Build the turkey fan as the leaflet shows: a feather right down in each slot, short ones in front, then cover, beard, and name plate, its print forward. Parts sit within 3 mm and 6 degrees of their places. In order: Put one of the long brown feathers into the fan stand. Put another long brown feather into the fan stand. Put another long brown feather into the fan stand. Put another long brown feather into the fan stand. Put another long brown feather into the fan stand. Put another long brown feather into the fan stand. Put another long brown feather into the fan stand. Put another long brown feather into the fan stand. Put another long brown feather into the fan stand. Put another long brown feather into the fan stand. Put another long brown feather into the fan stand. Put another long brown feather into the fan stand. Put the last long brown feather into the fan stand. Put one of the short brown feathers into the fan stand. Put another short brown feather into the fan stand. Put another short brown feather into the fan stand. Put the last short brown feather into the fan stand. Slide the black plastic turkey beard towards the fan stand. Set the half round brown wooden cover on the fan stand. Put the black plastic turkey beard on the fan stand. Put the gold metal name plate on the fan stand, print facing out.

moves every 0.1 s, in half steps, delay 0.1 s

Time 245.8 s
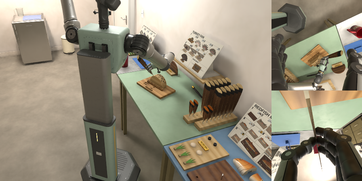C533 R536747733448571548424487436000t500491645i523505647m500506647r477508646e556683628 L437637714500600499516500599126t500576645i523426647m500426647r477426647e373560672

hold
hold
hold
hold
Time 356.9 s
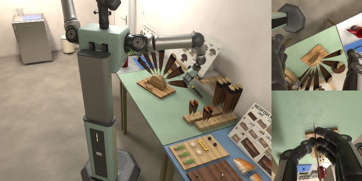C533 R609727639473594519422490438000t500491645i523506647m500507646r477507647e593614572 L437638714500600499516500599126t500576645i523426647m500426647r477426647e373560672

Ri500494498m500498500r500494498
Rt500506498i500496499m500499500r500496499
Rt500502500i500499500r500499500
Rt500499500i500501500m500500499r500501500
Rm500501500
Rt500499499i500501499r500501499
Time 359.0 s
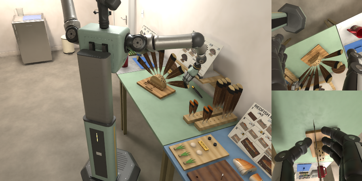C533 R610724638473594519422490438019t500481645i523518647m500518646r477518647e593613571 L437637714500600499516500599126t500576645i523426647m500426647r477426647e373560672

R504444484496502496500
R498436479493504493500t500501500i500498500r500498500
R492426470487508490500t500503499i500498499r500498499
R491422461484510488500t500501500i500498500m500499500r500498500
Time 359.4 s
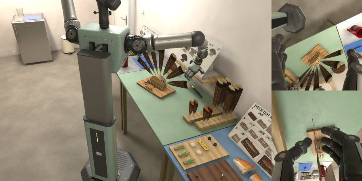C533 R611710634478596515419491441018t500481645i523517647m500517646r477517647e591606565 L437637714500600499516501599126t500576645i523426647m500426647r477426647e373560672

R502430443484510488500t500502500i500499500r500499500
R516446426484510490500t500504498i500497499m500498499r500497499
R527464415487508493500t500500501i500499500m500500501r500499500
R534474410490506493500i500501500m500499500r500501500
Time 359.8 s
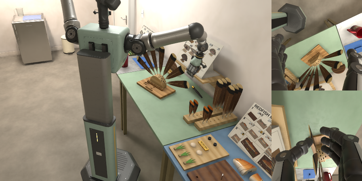C533 R615698619487599506415492448014t500484644i523515646m500516646r477515646e585594559 L437637714500600499516501599126t500576645i523426647m500426647r477426647e373560672

R537480410491506494500t500499501i500501500r500501500
R537478410491506494500
R534476413490506493500
R534476413491506492500
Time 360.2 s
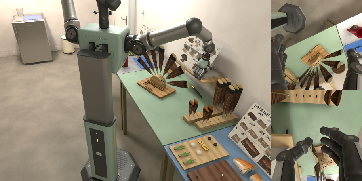C533 R623694600491600500412492453015t500482645i523516646m500516646r477516646e580586554 L437637714500600500516500599126t500576645i523426647m500426647r477426647e373560672

R534476410491506492500
R535476412490506493500
R536478415490506493500
R536480415490506493500
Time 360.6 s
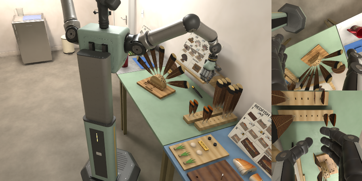C533 R631690584496600494410494457015t500483645i523516646m500516646r477516646e576582552 L437637714500600500516500599126t500576645i523426647m500426647r477426647e373560672

R535478412490506493500
R534478413491506492500
R531480419493506493500
R529482427493504493500
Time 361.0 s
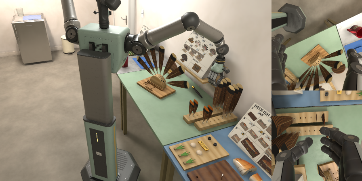C533 R640685563501599488408496462015t500483645i523516646m500516646r477516646e574579550 L437637714500600499516500599126t500576645i523426647m500426647r477426647e373560673

R525484437493504496500
R519486449493504496500
R512490462
R508492474497502497500
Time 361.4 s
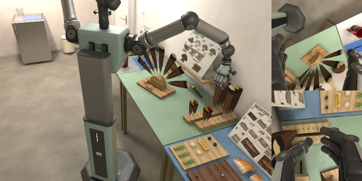C533 R645683552503599483407497464015t500483645i523516646m500516646r477516646e574579551 L437637714500600500516500599126t500576645i523426647m500426647r477426647e373560673

R503496486
hold
R496498499
hold
B501500500
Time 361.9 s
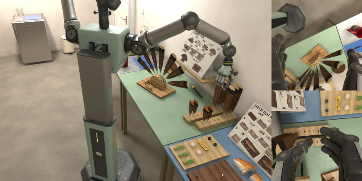C533 R646682550504598483406497465015t500483645i523516646m500516646r477516646e574579551 L437637714500600500516500599126t500576645i523426647m500426647r477426647e373560673

B507496500
B519490501
B532483503
B542479504
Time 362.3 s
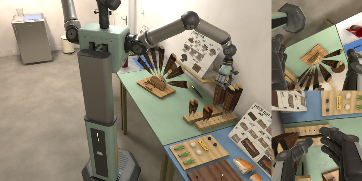C533 R649681553504598483406498465015t500483645i523516646m500516646r477516646e580579557 L439637716501600500516500599126t500576645i523426647m500426647r477426647e379560678

B545477504
B544477503
B539480503
B528486502
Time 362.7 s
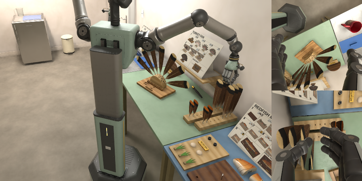C533 R665683571504598482407497464015t500483645i523516646m500516646r477516646e592579570 L455638732500600499515501599126t500576645i523426647m500426647r477426647e390560689

B513493501
hold
hold
R496496496
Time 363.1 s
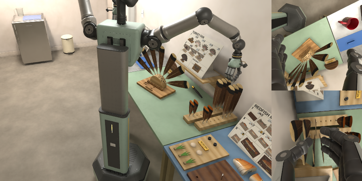C533 R670682576504598483407497463015t500483645i523516646m500516646r477516646e597578575 L458637737500600500515500599126t500576645i523426647m500426647r477426647e394560694

hold
hold
hold
hold
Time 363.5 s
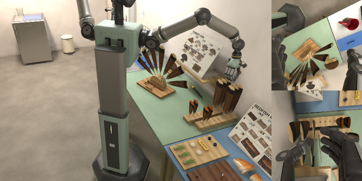C533 R670683577504598483407497463015t500483645i523516646m500516646r477516646e598579576 L459638737500600499515501599126t500576645i523426647m500426647r477426647e396560695

hold
hold
R493502493
R499512496
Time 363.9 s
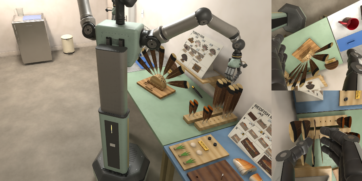C533 R670682576504598483407497463015t500483645i523516646m500516646r477516646e598578576 L459637737500600500515500599126t500576645i523426647m500426647r477426647e395560694

R503520500 L503502503
R501526499
R497528497501502499500
R494526497
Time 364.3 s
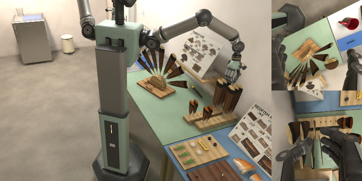C533 R670687576504598483407497463015t500483645i523516646m500516646r477516646e599581576 L459638737500600499515501599126t500576645i523426647m500426647r477426647e396560695

R494526497
R494526497
R497526497
R499526499
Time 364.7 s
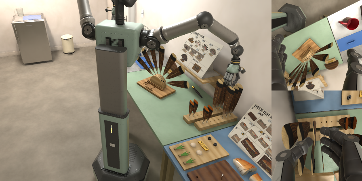C533 R670694576504599483407498464015t500483645i523516646m500516646r477516646e601585574 L458637737500600500515500599126t500576645i523426647m500426647r477426647e395560695

R500520500
R497512500
R496504499
hold
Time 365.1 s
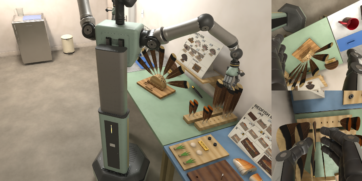C533 R670698576504598483407498464015t500483645i523516646m500516646r477516646e602587574 L459638737500600499515501599126t500576645i523426647m500426647r477426647e395560695

Rt500502500i500499500m500499500r500499500
R496498499t500505500i500496500m500496500r500496500
Rt500505500m500496500
Rt500505500i500496500m500496500r500496500
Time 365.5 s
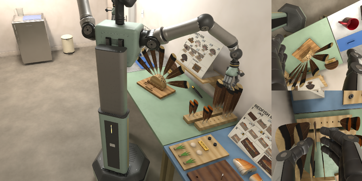C533 R670698576504599483407498464011t500485645i523514646m500514646r477514646e602587574 L459638737500600500515500599126t500576645i523426647m500426647r477426647e395560695

Rt500505500i500496500m500495500r500496500
Rt500505500i500496500r500496500
Rt500505500i500496500m500495500r500496500
Rt500505500i500496500m500495500r500496500
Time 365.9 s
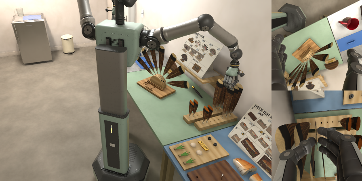C533 R670698576504599483407498464002t500490645i523510646m500509647r477510646e602587574 L459638737500600500515500599126t500576645i523426647m500426647r477426647e395560695

Rt500501500i500496500m500498500r500496500
Rt500503499i500499500r500499500
Rt500506497i500499499m500498498r500499499
Rt500510495i500498498m500496498r500497498
Ri500497498
Ri500496498m500495498r500496498
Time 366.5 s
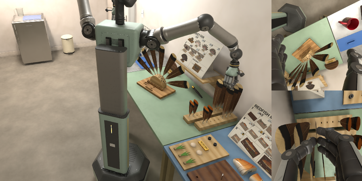C533 R670698576504599483407498464000t500492645i523508646m500508647r477508646e602587574 L459638737500600500515500599126t500576645i523426647m500426647r477426647e395560695

hold
R497494497499500501500
R497490497499500504500
R497486500497500506500
R500480500497502506500
